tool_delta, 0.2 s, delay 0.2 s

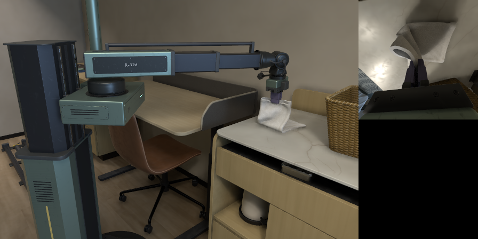R 442 319 1193, 8 99 7, 76 -10 65, 4. Base. Camera 915, 0 33 94, 100 0 0

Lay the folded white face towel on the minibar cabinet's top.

R500433489488500500496
